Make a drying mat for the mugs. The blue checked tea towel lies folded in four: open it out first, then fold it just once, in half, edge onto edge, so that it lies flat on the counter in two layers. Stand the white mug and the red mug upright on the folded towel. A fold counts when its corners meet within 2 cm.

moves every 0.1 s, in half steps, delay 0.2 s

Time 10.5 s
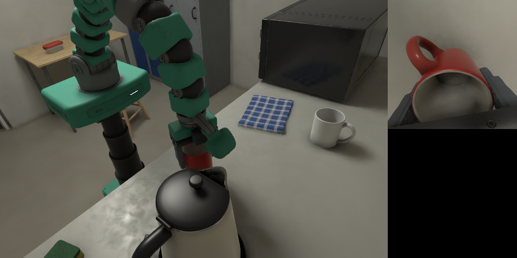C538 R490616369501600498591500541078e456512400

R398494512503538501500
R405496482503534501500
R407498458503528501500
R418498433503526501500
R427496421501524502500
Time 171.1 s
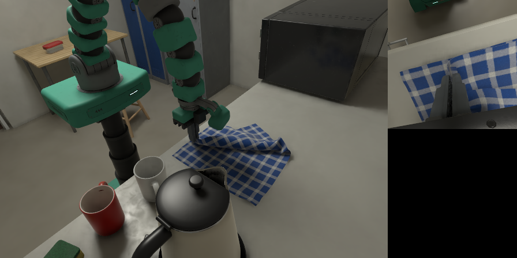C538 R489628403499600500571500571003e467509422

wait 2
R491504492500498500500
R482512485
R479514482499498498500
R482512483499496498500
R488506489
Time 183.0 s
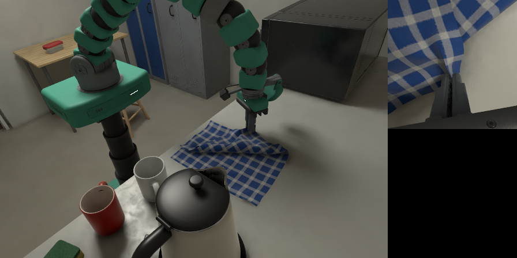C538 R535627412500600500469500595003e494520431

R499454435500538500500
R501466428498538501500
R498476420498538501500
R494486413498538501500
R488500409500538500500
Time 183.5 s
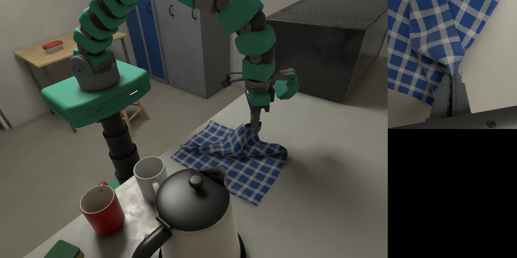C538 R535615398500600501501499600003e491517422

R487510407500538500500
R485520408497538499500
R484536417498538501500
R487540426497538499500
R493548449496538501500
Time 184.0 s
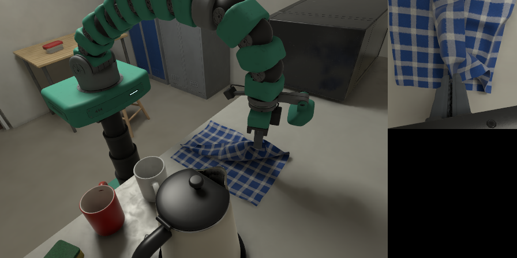C538 R532615372499600502539499592003e490527408

R498546469496534501500
R502528489497522499500
R499510496
hold
hold
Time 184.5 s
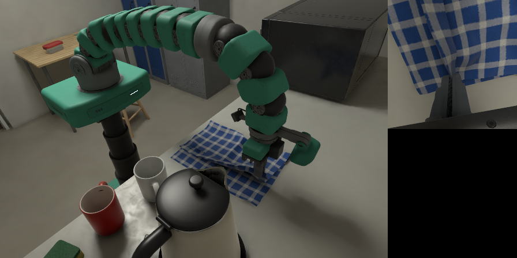C538 R531626359499600501565500576003e492542401

hold
hold
R499508490497498499500
R497518478
R495524472497498497500
R495522474495496498500
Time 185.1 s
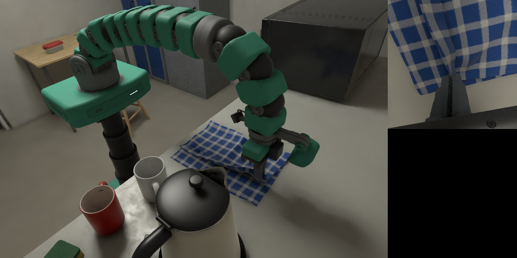C538 R531626358500600500565500576003e492542401

R497508484
hold
R498496501499500498500
hold
hold
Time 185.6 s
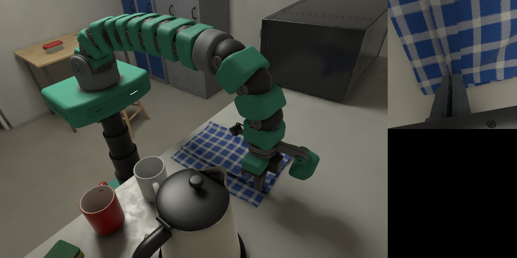C538 R530632353501600498564501577003e491548398

hold
R500496500500500500525
hold
hold
R499496503
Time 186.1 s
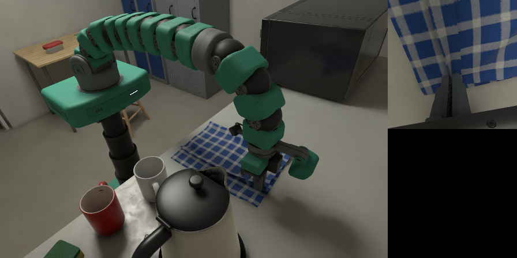C538 R530631353501600498564501577017e491547398

R499490503
R494460508
R487434517500500500493e489444518
R472444537499502503500e486440539
R461480558499502504488e476444546
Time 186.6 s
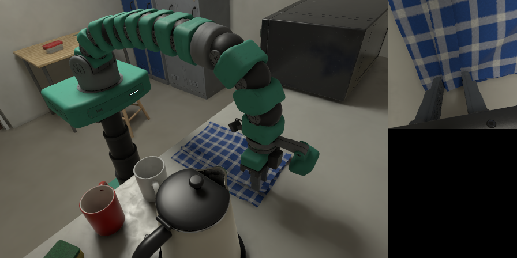C538 R530626354502600497564501577028e490544399

R454496571e466446541
R451500574501502504500e457450534
R452502576501502504494e453454522
R449502579
R447500579501500504497
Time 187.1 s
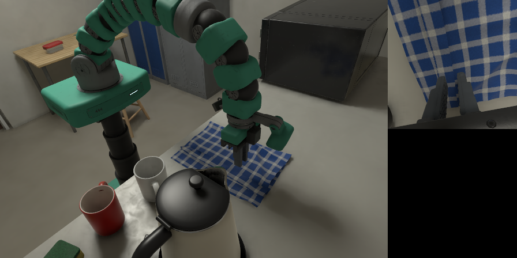C538 R519622370500600497565503576009e482528409

R447500579501502504500
R456502562
R475498532
hold
hold
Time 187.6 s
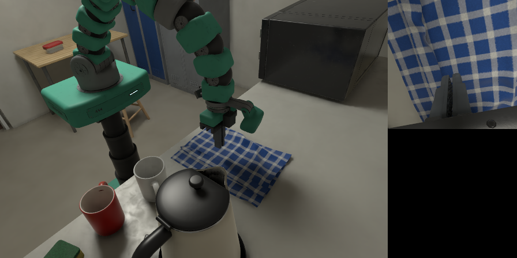C538 R507623389498600496565504576004e469517412

hold
R504524494502502499500
R508548487
R507550489502502499500
R503534497
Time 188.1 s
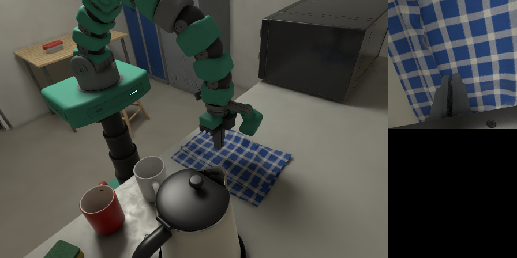C538 R507625388498600497566503575004e469518411

R503514501
R501504502
R498498501500500500500
hold
hold
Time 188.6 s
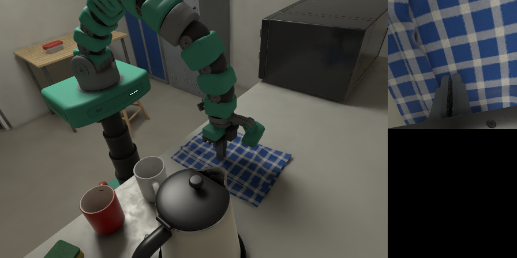C538 R509633386498600498567503574004e472525410

R499498503
hold
hold
R501496502
hold
R499498503
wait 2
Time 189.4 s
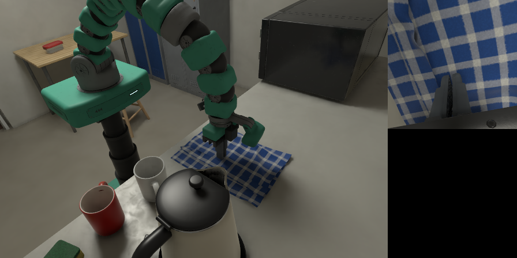C538 R509633386498600498567503574004e473525410

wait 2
R500500500
R500504500
R499504503
R495504498500500500524
R488504489
R481504481502500499540
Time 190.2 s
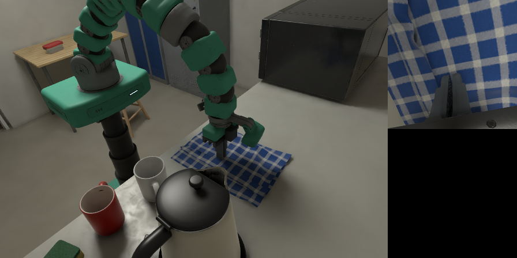C538 R509634386498600498567502574003e473525410

R481504481502500499523
R480504479500500500529
R478504478499500503500
R478504478499500503525
R478502480
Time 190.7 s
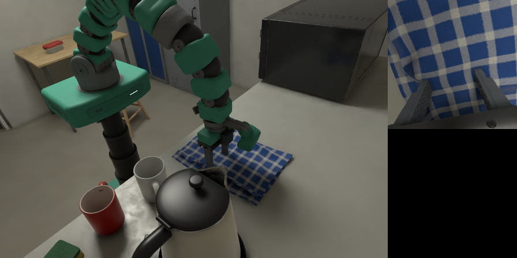C538 R505633382499600499567501575073e469525407

R484504484
hold
hold
hold
hold
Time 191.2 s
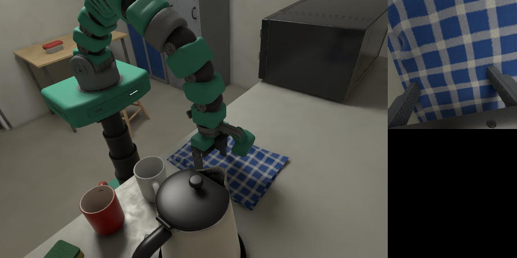C538 R501633378499600500566501575098e466525404

R495458498
R490416495499502503507
R483394493498502501500
R476398491500502500512
R463404483500502500500
R445418476
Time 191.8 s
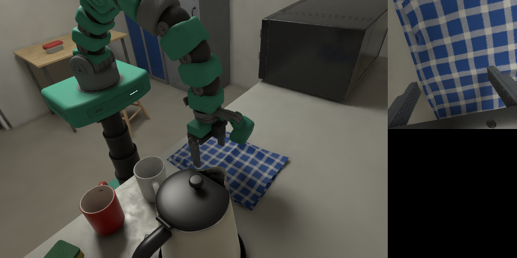C538 R499620378499600499567502574105e461515405

R425450466501502502500
R413478456
R405496452
R405498450
R405498450
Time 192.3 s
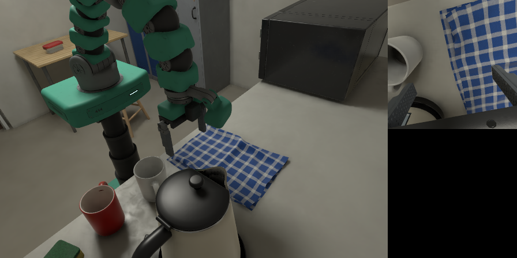C538 R484603370500600498568502573110e444504403

R414498453e431510473
R446498472
R480498492
hold
hold
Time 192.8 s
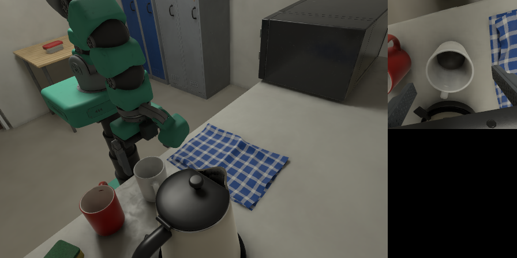C538 R462604358500600499568501573110e426505396

R500496500
hold
R500496500
R499496498
R499496498
hold
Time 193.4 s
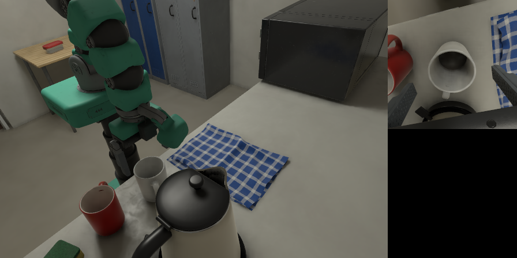C538 R462604358499600499568502573110e427505396

hold
hold
R499528503502500499500
R499560503
R498570501502500499500
R499562503501500497500
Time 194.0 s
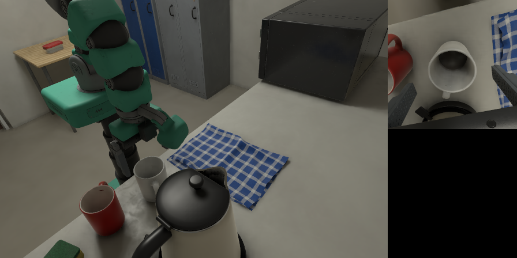C538 R462606358499600499568501573110e427506395

R497554503
R498542501
R499522503
hold
hold
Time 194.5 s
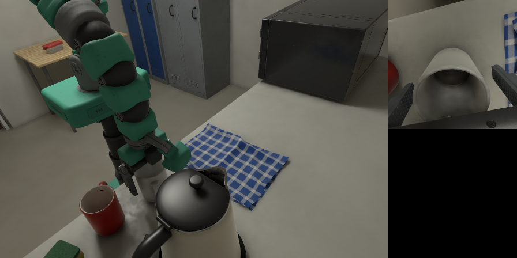C538 R462622358500600500568500573110e429517391

R500496500500500500460
R500498500500500500460
R498498501500500500461
R499498503
hold
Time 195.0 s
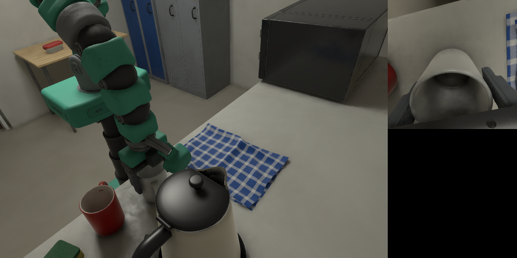C538 R462623358500600500568500573077e429517390

hold
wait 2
R508456506
R523420511
R556428523
R587466532
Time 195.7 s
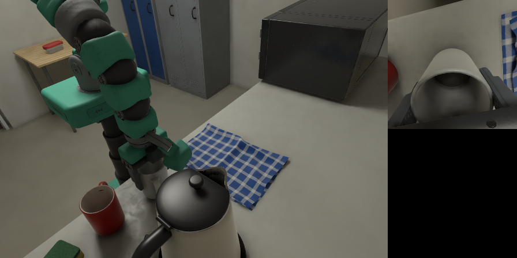C538 R462621358500600500568500573078e429515391

R604488538
R602486539
R605486534
R608494524
R610498511
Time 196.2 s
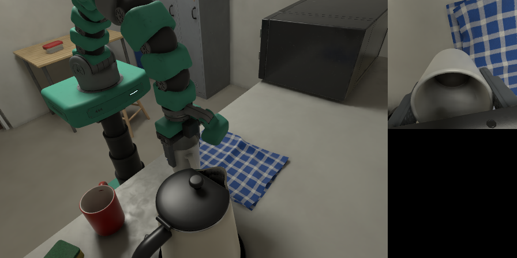C538 R487611368499600501568500573078e447510399

R608500507
R607502504e603550537
R604508500e597554530
R572536501e571550510
R534560501
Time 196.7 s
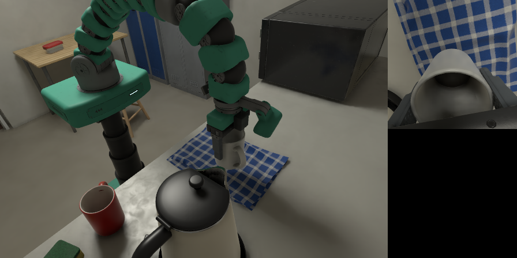C538 R516611371500600502568499573078e474518408

R508550499
R498528501
R496510499
hold
hold
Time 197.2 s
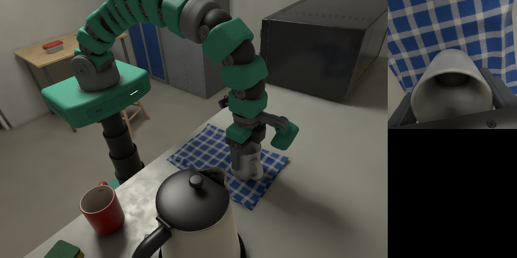C538 R524622371500600500568500573078e485529409

hold
R496498501500500500532
hold
hold
hold
hold
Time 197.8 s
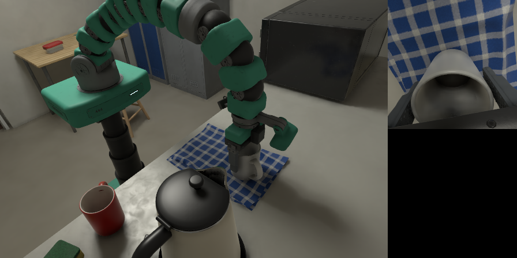C538 R523623371500600500568500573101e484529408

hold
R500490500
R500454500
R496416501
R479404501500502500500
R458416502500504500500
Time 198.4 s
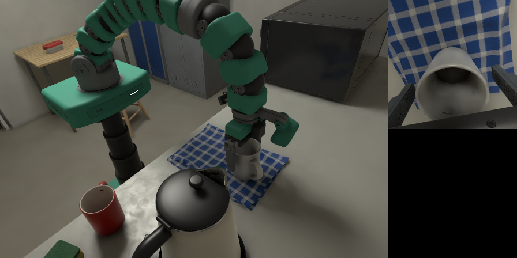C538 R523617371500600500568500573110e484527409

R429444503501508502500
R406474504501510502500
R395490502501512502500
R395490502500512500500
R395492502502512499500
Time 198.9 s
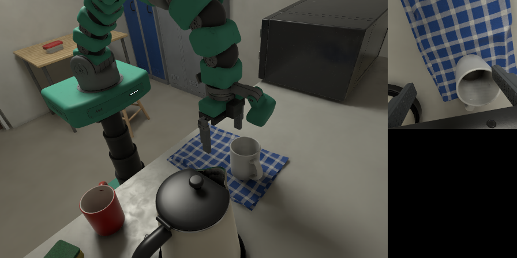C538 R507603371500600499572500569110e469510408

R395492502503514501500
R393494503503514501500
R394494500503512501500
R394494488503512501500
R401494475501514502500
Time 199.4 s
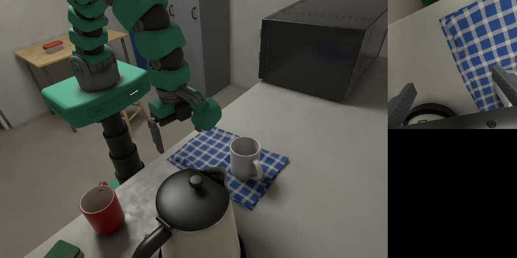C538 R479602372500600500580500560110e443501403

R405498458500514500500
R415502444500514500500e434516468
R425502428501514502500
R432502424501512502500
R436504418498512501500
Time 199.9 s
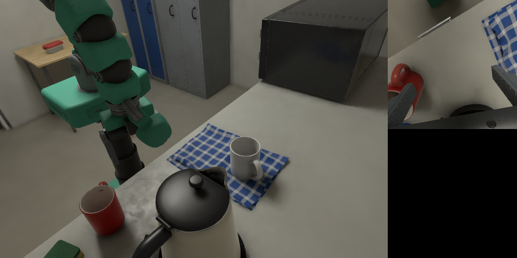C538 R457602363501600500586499551110e421500398

R436504418498512501500
R436502418499512503500
R440502423499512503500
R464502451
R487498481
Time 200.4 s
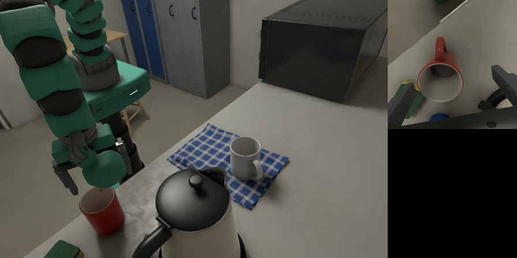C538 R437604340500600502592499540110e414507388

R498496501
hold
hold
hold
hold
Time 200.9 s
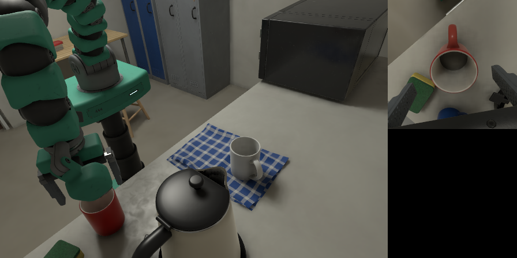C538 R434604336500600501592500538110e414509385

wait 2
R501530502
R503560501
R503572501
R502564499497502499500
R500552500
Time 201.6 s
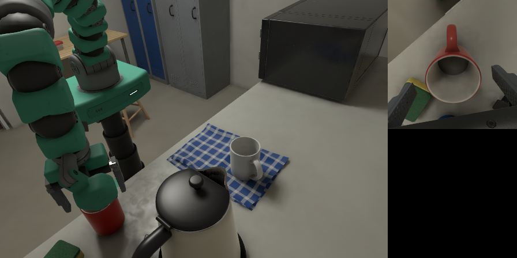C538 R435613336499600501592500538110e415513384

R499538498
R500518500
R498504501
hold
R498498501500500500460
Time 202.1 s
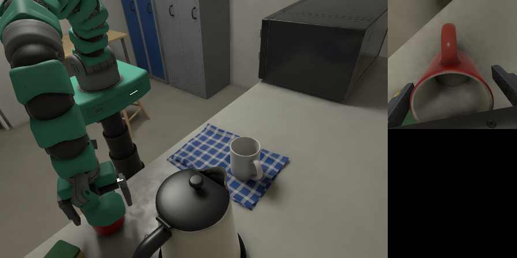C538 R435624336500600500593500537110e416521381

R501498502500500500460
R501498502500500500460
R500498500500500500460
R500498500499500498481
hold
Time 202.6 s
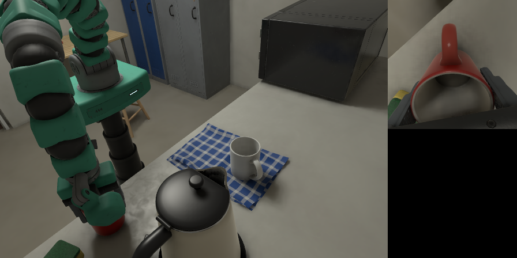C538 R435624336500600500593500537079e416521381

R498498501500500500500
hold
hold
R505458515500498500500
R516424535500496500500
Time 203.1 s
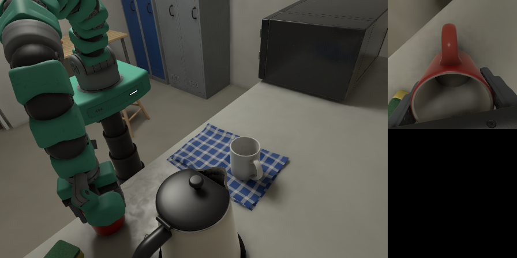C538 R435624336500600500593500537080e415521381

R536432562500490500500
R552468577502484499500
R563486586503480501500e516474535
R565488586502482499500e527480535
R573492583504486499500e541484533
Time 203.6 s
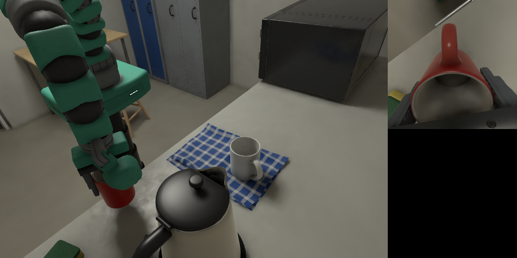C538 R444613349499600499589501546080e415510388

R576492575502492499500e553486531
R582492573e562488532
R587494568e568492532
R588496565e572494532
R590496564e575496534
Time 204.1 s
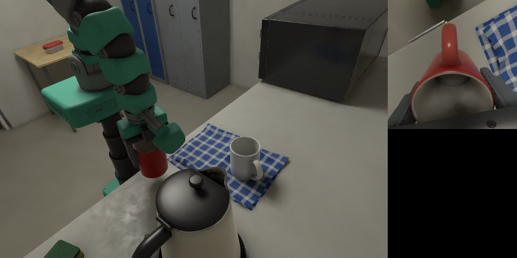C538 R464612370499600499585501553080e427506397

R590496564e576496537
R590496564e577498539
R589498563e573502541
R583502558e572506539
R558528541e556522523
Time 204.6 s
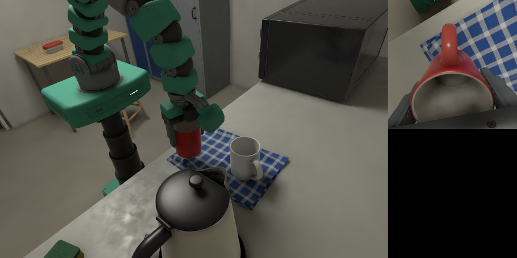C538 R488613387499600500585501553080e447505407

R531552523e542536507
R510548509e523534494
R501526504e508520493
R498506501e501508496
Re499502498
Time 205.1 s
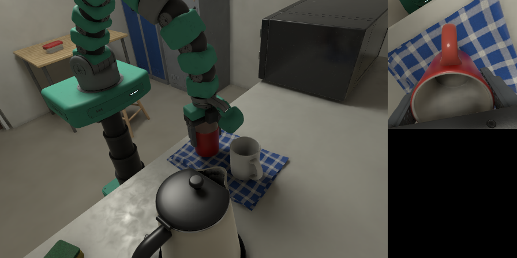C538 R498622395499600500585501553080e461511412

hold
hold
R500498500
R498502501500500500530
R498502501
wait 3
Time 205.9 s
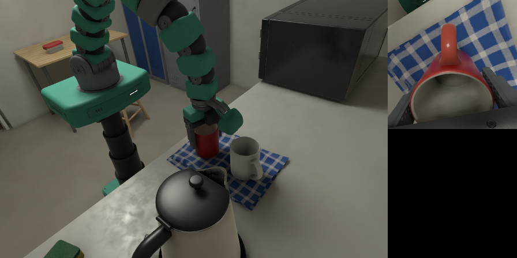C538 R498624394500600500585500553100e461512411

hold
R500490500
R500454500
R498416501
R498396505
R498396513
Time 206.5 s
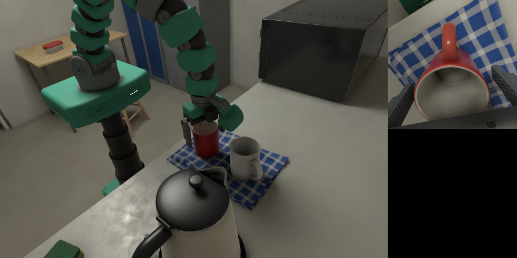C538 R498620394499600500585500553110e460510412

R497406535
R494414557
R493424572
R493430578
R492432581
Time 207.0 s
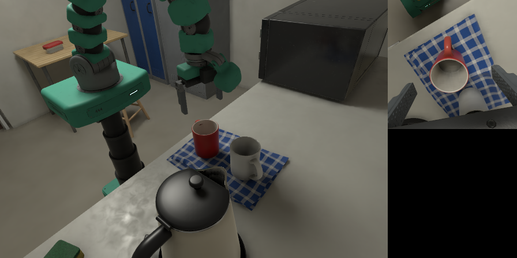C538 R498593403500600499584500554110e453493421

R492436577
R493458549
R496486520
R499498504
hold
